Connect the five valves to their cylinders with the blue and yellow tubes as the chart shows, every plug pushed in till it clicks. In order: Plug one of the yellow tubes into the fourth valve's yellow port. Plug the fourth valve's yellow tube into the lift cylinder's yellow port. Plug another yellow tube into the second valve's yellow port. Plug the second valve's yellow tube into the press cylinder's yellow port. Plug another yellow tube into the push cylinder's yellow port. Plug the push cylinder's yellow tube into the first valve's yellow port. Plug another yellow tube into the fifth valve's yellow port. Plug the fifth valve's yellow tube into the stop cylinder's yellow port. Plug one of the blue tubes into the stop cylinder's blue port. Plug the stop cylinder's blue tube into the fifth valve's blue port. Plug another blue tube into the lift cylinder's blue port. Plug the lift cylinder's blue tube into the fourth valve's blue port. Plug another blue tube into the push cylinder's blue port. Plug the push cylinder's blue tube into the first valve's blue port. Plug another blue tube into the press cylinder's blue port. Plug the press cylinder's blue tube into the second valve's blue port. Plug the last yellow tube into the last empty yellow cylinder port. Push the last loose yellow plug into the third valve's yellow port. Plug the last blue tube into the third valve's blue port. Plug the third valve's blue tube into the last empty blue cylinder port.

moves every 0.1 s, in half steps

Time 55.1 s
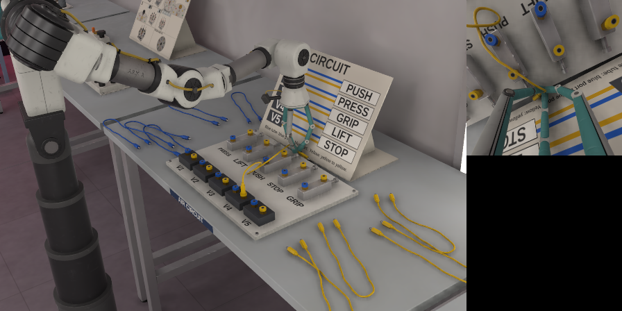C529 R531722660500600500544500590000t500496700i503504701m495505701e455644608

Re516502480
Re524504466
Re533500459
Re537498456
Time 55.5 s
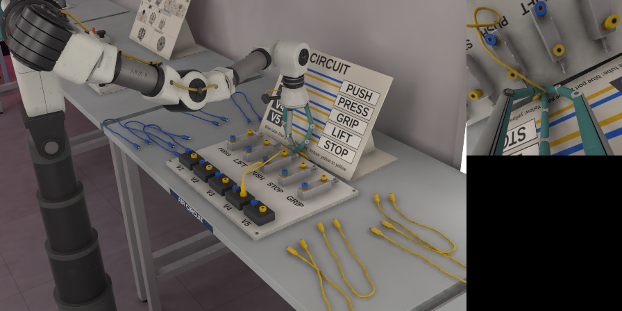C529 R531722660500600500544500590000t500496700i503504701m495505701e458646604

Re537492456
Re539488456
Re541482458
Re543476460
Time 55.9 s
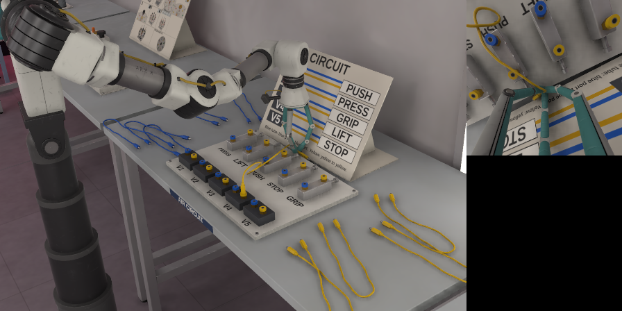C529 R531722660501600500544500590000t500496700i503504701m495505701e464645596

Re542470462
Re542464466
Re542460468
Re539456474
